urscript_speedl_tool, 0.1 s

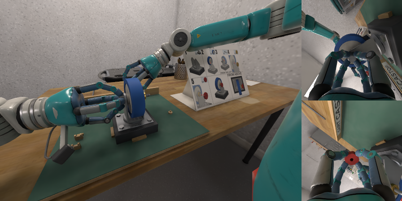R -76 104 361, -79 60 -12, 14 -1 -99, 29, tips 0 -20 122, 21 0 123, 0 22 122, -21 0 123. L -78 105 221, 92 -1 40, 9 98 -18, 16, tips 0 15 123, 14 0 123, 0 -14 123, -15 0 123. Base. Head -41 26. Camera 227, 0 43 90, 100 0 0

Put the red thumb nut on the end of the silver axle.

speedl(in_tool([0.040, 0.090, -0.080, -0.19, -0.59, -0.36]), a=5) # right
rq_move(227) # right
set_thumb([0.000, 0.000, 0.000]) # right
set_index([0.000, 0.000, 0.000]) # right
set_middle([0.000, 0.000, 0.000]) # right
set_ring([0.000, 0.000, 0.000]) # right
speedl(in_tool([0.000, 0.000, 0.000, 0.00, 0.00, 0.00]), a=5) # left
rq_move(252) # left
set_thumb([0.000, 0.000, 0.000]) # left
set_index([0.000, 0.000, 0.000]) # left
set_middle([0.000, 0.000, 0.000]) # left
set_ring([0.000, 0.000, 0.000]) # left
set_base([0.000, 0.000, 0.00])
set_head([0.00, 0.00])
